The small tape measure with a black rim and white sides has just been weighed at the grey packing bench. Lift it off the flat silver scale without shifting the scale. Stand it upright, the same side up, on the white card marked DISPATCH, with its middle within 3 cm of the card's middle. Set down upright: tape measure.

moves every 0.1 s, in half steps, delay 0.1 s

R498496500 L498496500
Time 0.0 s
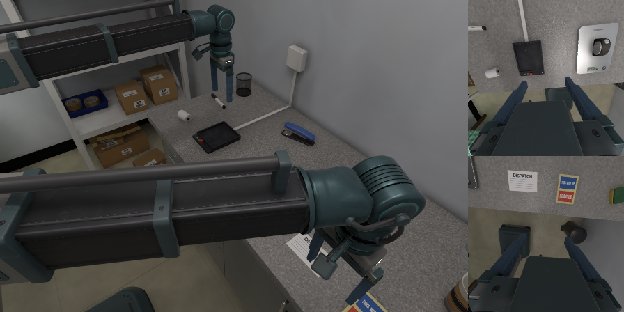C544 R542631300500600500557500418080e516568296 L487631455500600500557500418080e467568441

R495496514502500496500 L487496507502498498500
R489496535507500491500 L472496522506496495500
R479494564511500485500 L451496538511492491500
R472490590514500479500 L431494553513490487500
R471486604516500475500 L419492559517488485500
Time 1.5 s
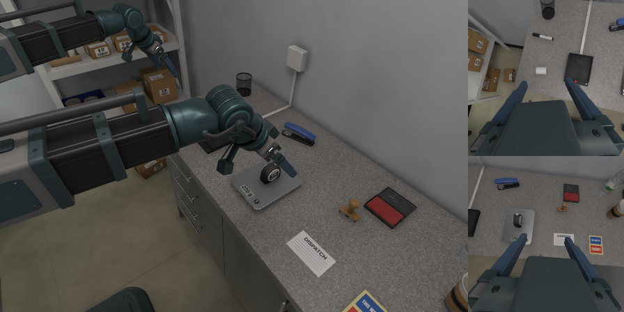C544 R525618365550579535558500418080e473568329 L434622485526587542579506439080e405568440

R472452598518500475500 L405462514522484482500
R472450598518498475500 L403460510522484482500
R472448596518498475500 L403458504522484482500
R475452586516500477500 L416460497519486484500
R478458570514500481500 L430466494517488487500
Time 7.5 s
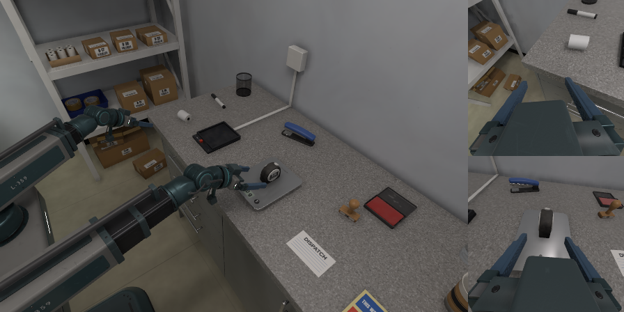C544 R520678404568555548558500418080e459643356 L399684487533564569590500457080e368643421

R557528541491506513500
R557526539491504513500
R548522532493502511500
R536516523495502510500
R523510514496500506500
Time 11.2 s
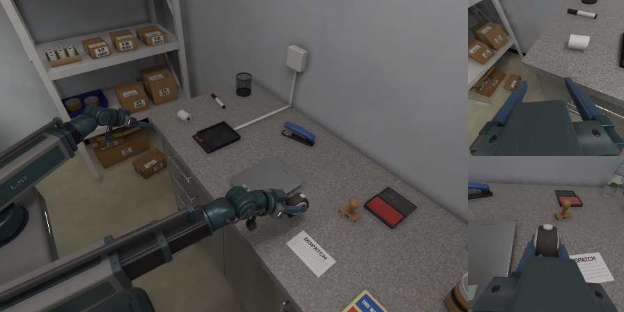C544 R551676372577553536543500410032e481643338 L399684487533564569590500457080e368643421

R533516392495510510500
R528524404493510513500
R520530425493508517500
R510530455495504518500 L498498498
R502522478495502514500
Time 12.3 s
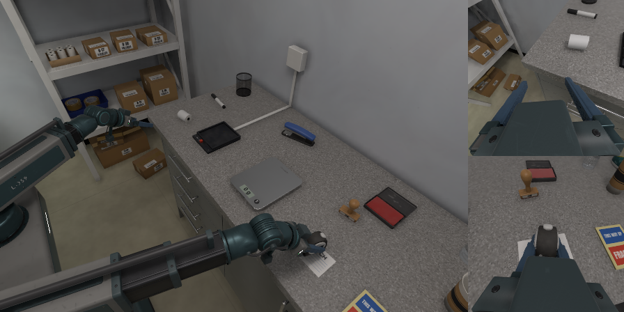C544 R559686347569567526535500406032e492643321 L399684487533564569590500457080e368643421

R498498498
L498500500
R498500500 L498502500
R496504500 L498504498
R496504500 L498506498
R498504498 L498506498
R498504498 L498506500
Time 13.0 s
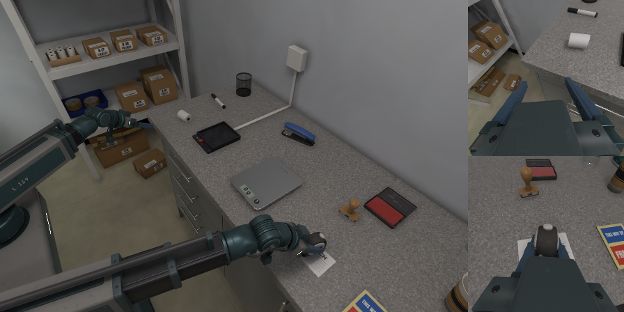C544 R559687347569567526535500406032e492645321 L399685487533564569590500457080e368645421

R498506498 L498508500
R498506498 L498508500
R498506498 L498508498
R498506498 L498506498
R498506500 L498506498
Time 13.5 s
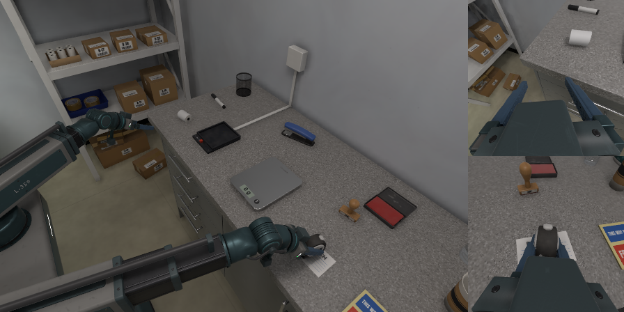C544 R559690346569567526535500406032e492647321 L399688487533564569590500457080e368647421

R498506500 L498506498
R498496498e498498500 L500496500e500498500
L502496500
hold
hold
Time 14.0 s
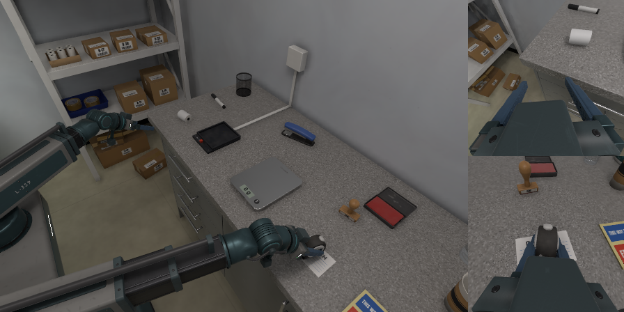C544 R559690346569567526535500406032e492648321 L400688487533564569590500457080e368648421

hold
R498496500500500500540
R498496500500500500540
R498496500500500500540
R498496498500500500540
R498496498500500500540
R498498498500500500534
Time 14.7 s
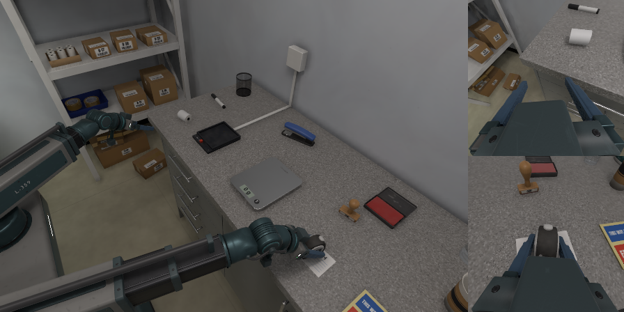C544 R559690346569567526535500406060e492648321 L399688487533564569590500457080e368648421

hold
hold
hold
hold
hold
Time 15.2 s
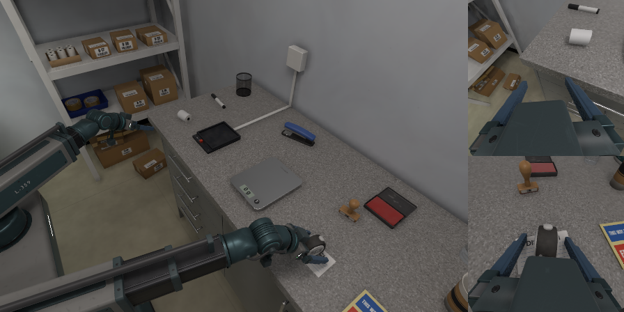C544 R559690346569568526535500406080e492648321 L399688487533564569590500457080e368648421

hold
R496496498
R481488492502500494500
R461478485505500488500
R438468477507500483500
R424460472508500479500
R418454471508500477500
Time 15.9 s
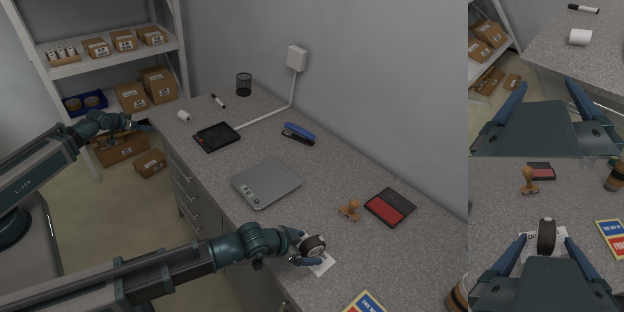C544 R550686343575560528535500406080e477648315 L399688487533564569590500457080e368648421

R420454471508500479500
R436462477507500483500
R453470482505500486500
R477482490
hold
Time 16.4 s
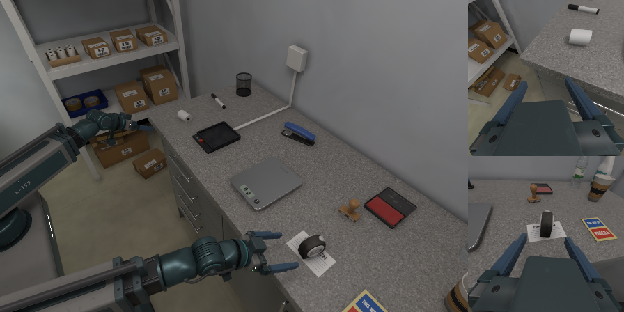C544 R533677337583546531535500406080e458648308 L399688487533564569590500457080e368648421

hold
hold
hold
hold
hold
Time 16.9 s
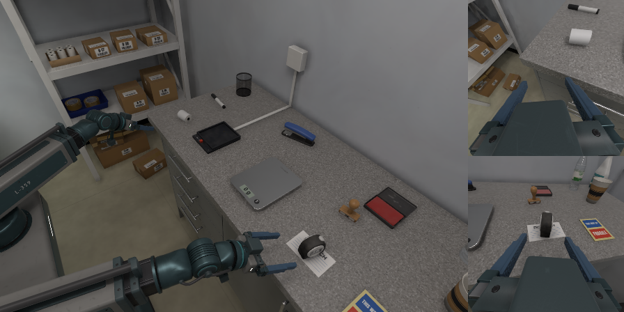C544 R533676337584545531535500406080e458648308 L399688487533564569590500457080e368648421

hold
hold
hold
hold
hold
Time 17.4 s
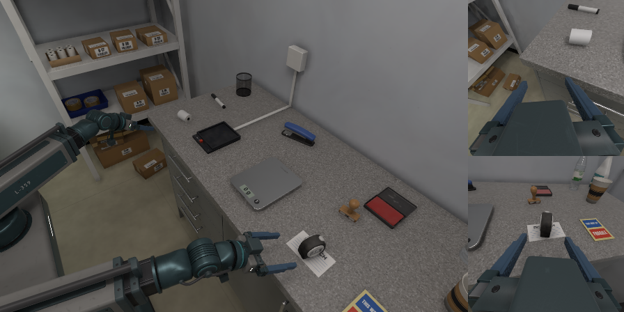C544 R533676337584545531535500406080e458648308 L399688487533564569590500457080e368648421

done
